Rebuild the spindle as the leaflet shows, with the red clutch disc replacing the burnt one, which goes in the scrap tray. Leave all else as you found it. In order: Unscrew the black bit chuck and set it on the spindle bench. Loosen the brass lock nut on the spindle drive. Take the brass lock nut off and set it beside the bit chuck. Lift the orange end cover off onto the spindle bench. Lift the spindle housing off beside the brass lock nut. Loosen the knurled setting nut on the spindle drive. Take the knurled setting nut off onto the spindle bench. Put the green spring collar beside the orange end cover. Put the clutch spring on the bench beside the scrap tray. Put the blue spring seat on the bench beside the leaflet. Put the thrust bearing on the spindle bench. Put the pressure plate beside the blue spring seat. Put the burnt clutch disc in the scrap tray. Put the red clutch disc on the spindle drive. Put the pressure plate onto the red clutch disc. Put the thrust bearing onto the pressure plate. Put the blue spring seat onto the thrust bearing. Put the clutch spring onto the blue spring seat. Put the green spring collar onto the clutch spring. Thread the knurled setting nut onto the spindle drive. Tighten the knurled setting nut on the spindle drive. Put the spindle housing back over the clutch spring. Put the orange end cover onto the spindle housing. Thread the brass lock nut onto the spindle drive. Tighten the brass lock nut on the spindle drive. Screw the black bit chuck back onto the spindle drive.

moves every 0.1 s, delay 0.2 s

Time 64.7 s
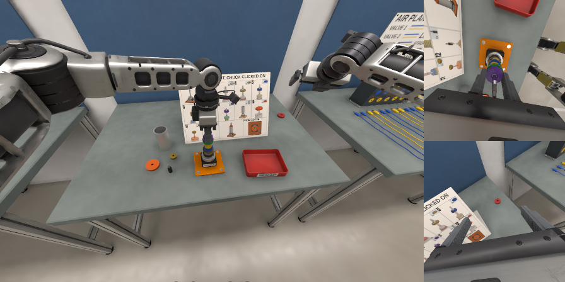C546 R586559375522564573596500470110e614533275 L495590338500600500526500403033e432524304 E500546

L500500500500447500500e501497500
L499500500500446500500
L499500500500446500500e502494500
L499500500500446501500
L499500500500446500500
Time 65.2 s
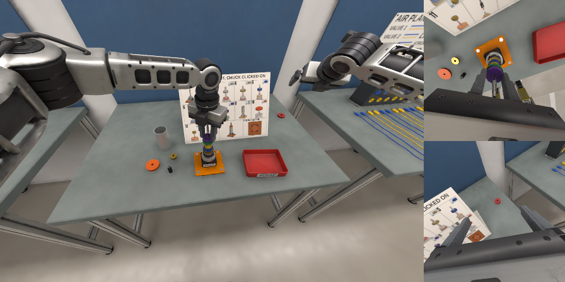C546 R586559375522564573596500470110e614533275 L495590338500600500595500470033e433522304 E500546

L499500500500447500500e502495500
L499500500500447501500
L500500500500446500500
L500500500500446500500e502493499
L499500500500446501500
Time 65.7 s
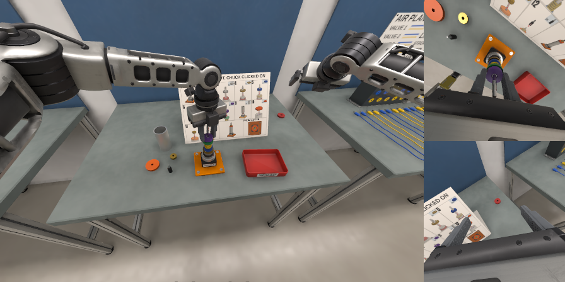C546 R586559375522564573596500470110e614533275 L495590338500600500577500564033e433520304 E500546

L499499500500446500500
L499499500500450500500e504494500
L500499500499469500500
L500499500500489500500
hold
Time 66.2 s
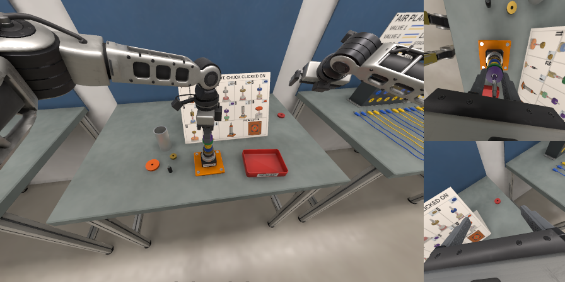C546 R586559375522564573596500470110e614533275 L495590338500600500493500600033e434516303 E500546

hold
L499499500500522500515
L499499500500545500513
L500500500500554500500e499505501
L500501500500554501500
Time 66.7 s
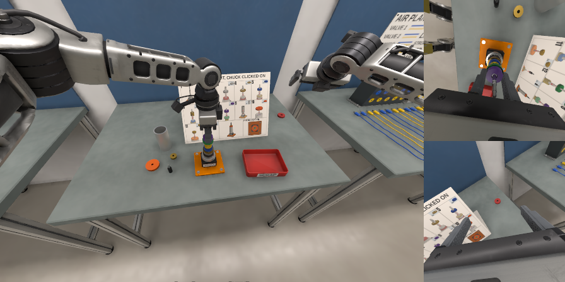C546 R586559375522564573596500470110e614533275 L495590338500600500512500599048e433518304 E500546

L501500500500554501500
L501500499500554500500e499506501
L500501500500554500500
L500500500500554500500e499502500
L499500500500553500500
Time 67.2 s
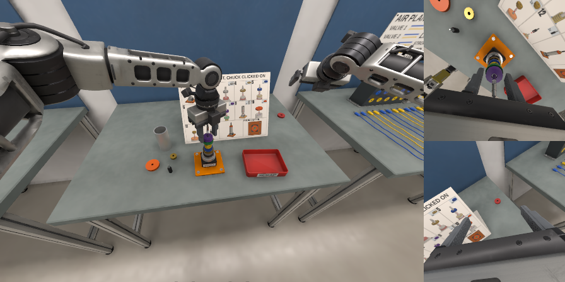C546 R586559375522564573596500470110e614533275 L495590338500600500590500543046e433521304 E500546

L500500500500553500500
L500501500500554500500
L500500500500554500500e501502501
L500500500500554500500
L500499500500554500500
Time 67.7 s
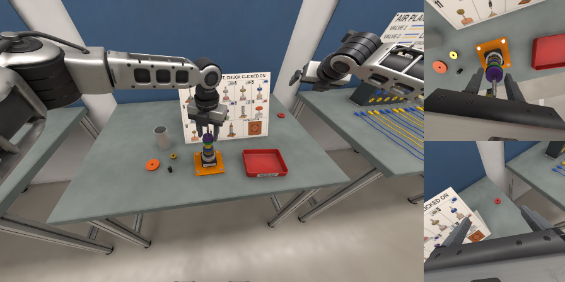C546 R586559375522564573596500470110e614533275 L495590338500600500584500446046e432523304 E500546

L500500500500554500500e499503500
L500500501501554500500
L500500501501554500500
L500500500500554501500e500502500
L500500500500554501500
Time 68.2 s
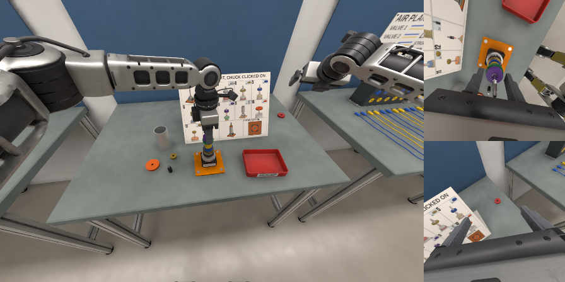C546 R586559375522564573596500470110e614533275 L495590338501600501499501400046e431525304 E500546

L501500500500554500500
L500501500500553500500e499503500
L500500500500553500500
L500500500500554500500
L500500500500554500500e500501500
